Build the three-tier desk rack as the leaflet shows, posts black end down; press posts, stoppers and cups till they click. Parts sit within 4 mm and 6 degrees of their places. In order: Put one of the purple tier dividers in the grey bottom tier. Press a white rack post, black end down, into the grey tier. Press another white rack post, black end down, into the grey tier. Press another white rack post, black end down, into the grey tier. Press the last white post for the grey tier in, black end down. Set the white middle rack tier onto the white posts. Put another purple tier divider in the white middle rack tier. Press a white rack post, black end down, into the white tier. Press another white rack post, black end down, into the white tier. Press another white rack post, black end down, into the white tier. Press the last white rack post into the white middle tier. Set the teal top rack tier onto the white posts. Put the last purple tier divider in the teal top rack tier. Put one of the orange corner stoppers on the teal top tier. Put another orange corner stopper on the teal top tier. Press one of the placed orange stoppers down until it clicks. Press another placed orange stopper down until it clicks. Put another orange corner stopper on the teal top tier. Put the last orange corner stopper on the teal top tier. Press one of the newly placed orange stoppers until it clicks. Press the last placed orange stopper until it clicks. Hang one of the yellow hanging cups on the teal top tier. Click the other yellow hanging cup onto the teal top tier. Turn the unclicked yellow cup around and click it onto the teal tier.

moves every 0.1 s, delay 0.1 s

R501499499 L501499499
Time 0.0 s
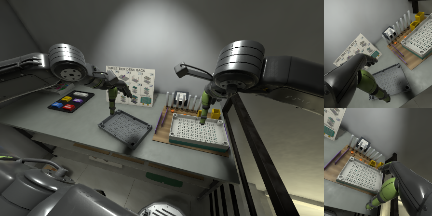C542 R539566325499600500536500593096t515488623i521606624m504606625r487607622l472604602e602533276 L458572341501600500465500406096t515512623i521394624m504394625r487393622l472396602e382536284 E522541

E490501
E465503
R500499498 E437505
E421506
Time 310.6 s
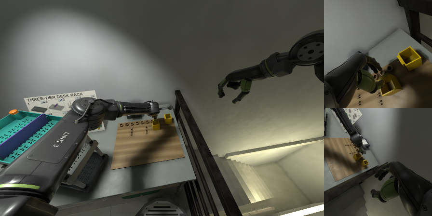C544 R567566338499600500435500576035t515522624i523572625m506571625r490540566l479539560e627548268 L486650383500600500523500403025t515473624i523433625m506433625r490460566l478461559e440567312 E500543

L499510499
L499507498
hold
hold
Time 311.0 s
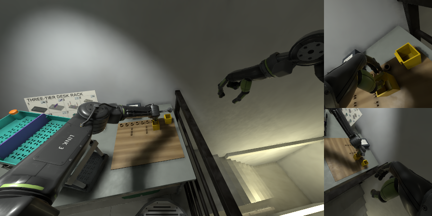C544 R567566338499600500435500576035t515522624i523572625m506571625r490540566l479539560e627548268 L486655383500600500523500403025t515473624i523433625m506433625r490460566l478461559e441570311 E500543

hold
Lt500496500i500505500m500504500
hold
Li500506500m500505500
Lt500497500i500506500m500505500
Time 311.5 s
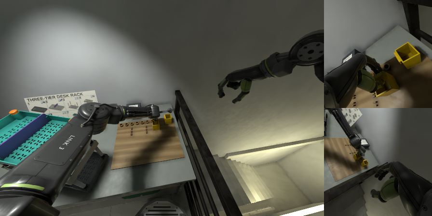C544 R567566338499600500435500576035t515522624i523572625m506571625r490540566l479539560e627548268 L486655383500600500523500403018t515470624i524437626m506436625r490460566l478461559e441569311 E500543

Lt500497500i500506500m500505500
Li500506500m500505500
Lt500497500i500506499m500505500
Lt500497500i500506499m500505500
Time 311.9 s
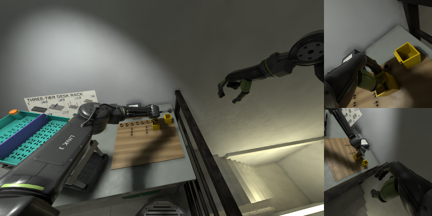C544 R567566338499600500435500576035t515522624i523572625m506571625r490540566l479539560e627548268 L486655383500600500523500403009t515467624i524444626m506442625r490460566l478461559e441569311 E500543

Lt500501500i500501500m500505500
Lt500497499i499502499m500501499
Lt501490497i499504498m500503498r500500498l501500499
Lt502483494i498507497m500505496r500500497l501500497
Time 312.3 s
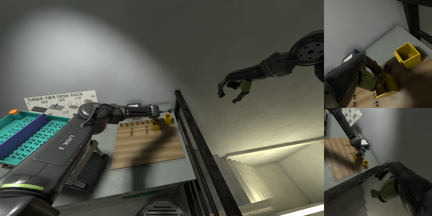C544 R567566338499600500435500576035t515522624i523572625m506571625r490540566l479539560e627548268 L486655383500600500523500403007t515468624i524446625m506445625r490460566l478461559e441569311 E500543

L499497498t502482494i498508497m499507496
L498494498r500500497l501500497
L498486498t502484495r500500497
L499476498m500507497l500500498
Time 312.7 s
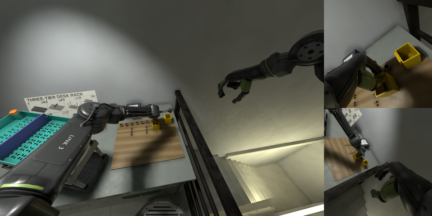C544 R567566338499600499435500576035t515522624i523572625m506571625r490540566l479539560e627548268 L486653383500600500523500403005t515465624i523446625m506445625r490460562l479461556e440568312 E500543

L499465498r500500497l500500498e497479503
L499457499e495475502
L499452500r500499497l500499498e495473501
L500452499e496474501
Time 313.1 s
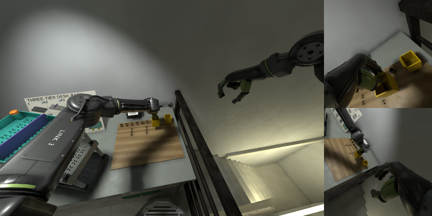C544 R567567338499600500435500576035t515522624i523572625m506571625r490540566l479539560e628548267 L486638383500600501523501403005t515465624i523445625m506445625r490460559l479461554e435557312 E500543

L499451499e498475500
L498453498r499499499l500499499e499475499
R499499499 L497453497499501500500
R499499501500499500500 L494452494500503500500
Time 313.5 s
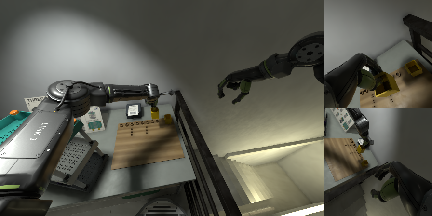C544 R567567338499600499435500576035t515522624i523572625m506571625r490540566l479539560e628548267 L486617383501600501523501403005t515465624i523445625m506445625r490459557l478459552e432545311 E500543

R499499504500496500500 L488453488500506500500t501485495r500499499l500499499
R499499507500494500500 L479456480500509500500
R499498509500492500500 L476464477499510500500e468479485
R499498510500491500500 L479474479499509500500
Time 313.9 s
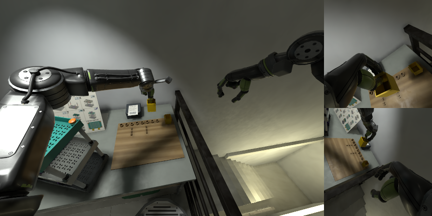C544 R567567341499600499430500572035t515522624i523572625m506571625r490540566l479539560e626549271 L480598377500600501513501401005t515465624i523446625m506445625r490458556l478458551e418534305 E500543

R501498511500491500500 L483480482499508500500
R501499512500491500500 L484481484500508500500
R500499512501490500500 L484481484500508500500
R500499512501490500500 L484481484499508500500
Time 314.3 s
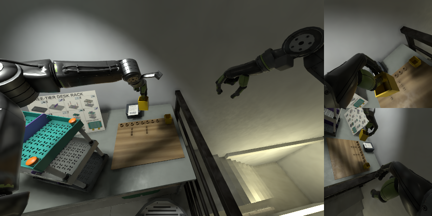C544 R568566347499600499421500561035t515522624i523572625m506571625r490540566l479539560e623549276 L473588370500600501500501400005t515465624i523446625m506445625r490458556l478458551e407530299 E500543

R500499512500490500500 L483480484499507500500
R500499513500490499500 L482480484500507500500
R501499514500489499500 L478478480500510500500e479494482
R501499514500489500500 L472472474499513500500
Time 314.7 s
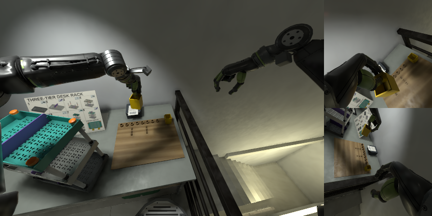C544 R568566353500600499412500548035t515522624i523572625m506571625r490540566l479539560e618548283 L466580363500600500488500401005t515465624i523446625m506445625r490458556l478458551e397528291 E500543

R501499513500489500500 L467469468499515500500
R501500513501489500500 L463473464500517500500
R500500510501491500500 L462477463500518500500
R500500506500494499500 L462480463499518500500
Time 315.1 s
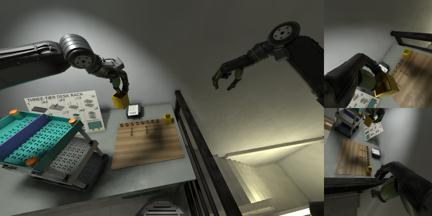C544 R570566359499600499405499532035t515522624i523572625m506571625r490540566l479539560e613548290 L452568349500600501465501406005t515465624i523446625m506445625r490458556l478458551e382531274 E500543

R500499503500497499500 L463482464499518500500
L464484466499517500500
R499499499 L470486471499514500500
L479490480499510500500
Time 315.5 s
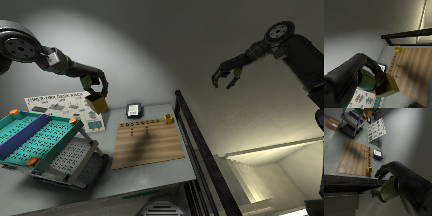C544 R570567361500600499404500528035t515522624i523572625m506571625r490540566l479539560e612548291 L438561335500600501443501418005t515465624i523446625m506445625r490458556l478458551e373538260 E500543

L488494489499506500500
L494498496
hold
hold
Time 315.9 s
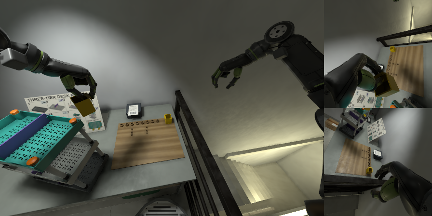C544 R570567361500600499404500528035t515522624i523572625m506571625r490540566l479539560e611548291 L433559331500600500437500423005t515465624i523446625m506445625r490458556l478458551e372539258 E500543

L499499498
hold
R498499498
R497499498
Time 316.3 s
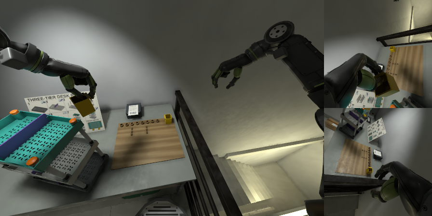C544 R570567361500600499404500528035t515522624i523572625m506571625r490540566l479539560e611548291 L433559331500600500437500422005t515465624i523446625m506445625r490458556l478458551e372539258 E500543

hold
R498499498
hold
hold
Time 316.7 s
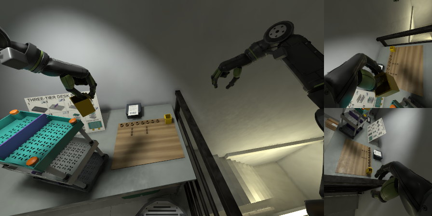C544 R570567361500600499404500528035t515522624i523572625m506571625r490540566l479539560e611548291 L433559331500600500437500422005t515465624i523446625m506445625r490458556l478458551e372539258 E500543

B500500501
B500501508
B500504523
B500506539
B500508552
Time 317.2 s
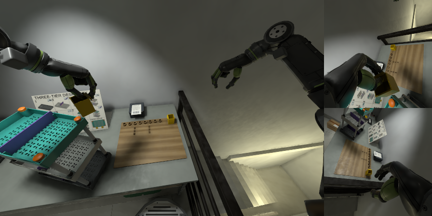C544 R569567361500600499404500528035t515522624i523572625m506571625r490540566l479539560e611548292 L433559331500600500437500423005t515465624i523446625m506445625r490458556l478458551e371539258 E500543

B501510562
L500500500 B501511568
B500511569
B500510566
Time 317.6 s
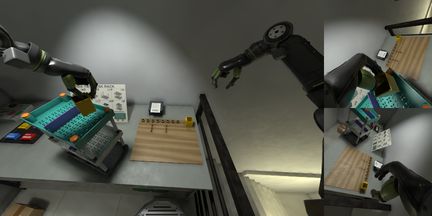C544 R570567362500600499404501528035t515522624i523572625m506571625r490540566l479539560e613548292 L434559331500600499437500422005t515465624i523446625m506445625r490458556l478458551e374538258 E500543

B500509560
B500508549
B500506535
B500503519
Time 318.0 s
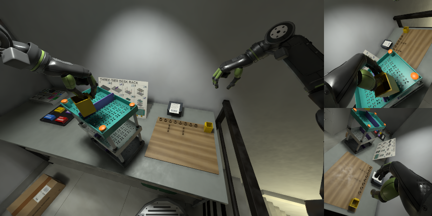C543 R571566361500600499404501528035t515522624i523572625m506571625r490540566l479539560e614548292 L435559331500600500437500423005t515465624i523446625m506445625r490458556l478458551e374538259 E500543

hold
hold
hold
hold
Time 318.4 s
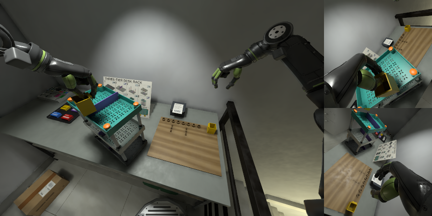C543 R570567362500600499404500528035t515522624i523572625m506571625r490540566l479539560e612548292 L434559332500600500437500422005t515465624i523446625m506445625r490458556l478458551e373538259 E500543

hold
hold
hold
hold
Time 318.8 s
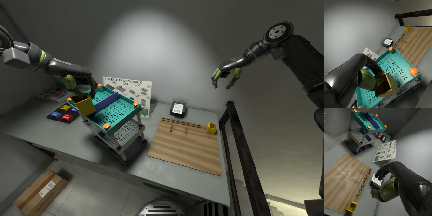C543 R570566362500600499404500528035t515522624i523572625m506571625r490540566l479539560e612548292 L434559331500600500437500422005t515465624i523446625m506445625r490458556l478458551e374538259 E500543

R502508500t500504500i500496500m500496500 L503500500
R504518501501500500500 L505501502
R507532503502500500500t500501500i500499500m500499500 L509501504
R508542504503500499500t500504499i500499500m500498499r500500499l500500499 L512502506
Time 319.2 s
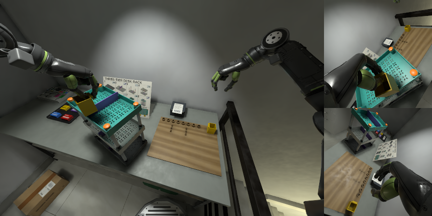C543 R572574363500600501404500528028t515525624i523569625m506568625r490540566l479539560e614552291 L436560333500600500437500422005t515465624i523446625m506445625r490458556l478458551e374538261 E500543

R509540504502500499500t500499500i500501500m499500500l500501500 L514502508
R507531503t500506499i500497499m500497499l500500499 L514502508
R506527502502500500500t501511498i500494499m500495499r500500497l500500498 L513503507
R506527501t501515496i499492499m500493498l501500497e502508498 L513503507
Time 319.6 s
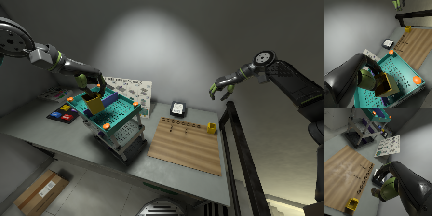C543 R574590365501600503404500528020t515530623i524566624m506566624r490540565l479539559e615559289 L441561336500600499437500422005t515465624i523446625m506445625r490458556l478458551e376536265 E500543

R506527501502500500500t500496501i500501501m500502501r500500501l500500501 L513504507
R506526503502500500500l500500502 L513505508
R505527503 L514506508
R505527503502500499500 L514506508
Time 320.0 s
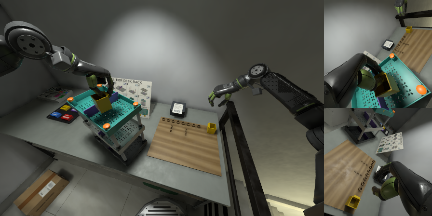C543 R577602367501600505404500528024t515528624i523567625m506567625r490540566l479539559e616563288 L447564341500600499437500422005t515465624i523446625m506445625r490458556l478458551e379535271 E500543

R506527503 L511505506
R506527503502500499500 L509503504
R505527502 L505501502
R506527501502499500500 L502500501
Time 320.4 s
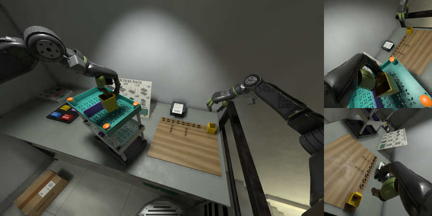C543 R579615368503600507404501528026t515527624i523567625m506567625r490540566l479539559e615568288 L451566343500600499437500422005t515465624i523446625m506445625r490458556l478458551e381534274 E500543

R506526502
R506527503502500500500
R505527503e494508504
R506528503501500499500
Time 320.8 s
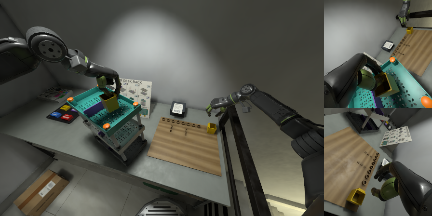C543 R582627370502600509404500527026t515527624i523567625m506567625r490540566l479539559e613572288 L451566343500600500437500422005t515465624i523446625m506445625r490458556l478458551e381534274 E500543

R506535503502500499500
R505542503502500499500
R504533502
R502520500501500500500
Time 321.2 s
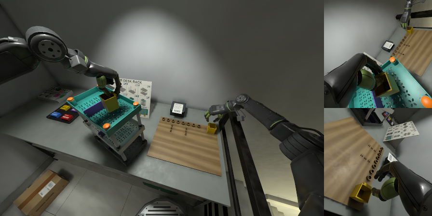C543 R584643372503599511404500528026t515527624i523567625m506567625r490540566l479539559e609579290 L451566343500600500437500422005t515465624i523446625m506445625r490458556l478458551e381534274 E500543

R501508499
hold
hold
hold
hold
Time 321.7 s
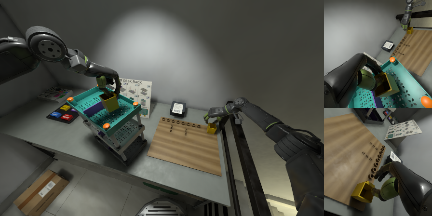C543 R584645372503599512404500527026t515527624i523567625m506567625r490540566l479539559e608580290 L451566343500600500437500422005t515465624i523446625m506445625r490458556l478458551e381534274 E500543

hold
R501499499 L502499499
R502499500
hold
L501500499
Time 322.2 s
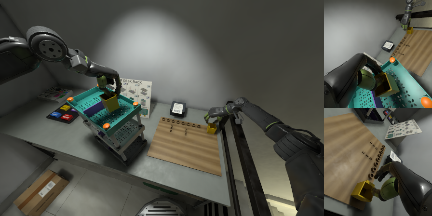C543 R585645372503599512404500528026t515527624i523567625m506567625r490540566l479539559e607580291 L451566344500600500437500422005t515465624i523446625m506445625r490458556l478458551e381534274 E500543

hold
L500499498
R499500498
R499503498
R499508498
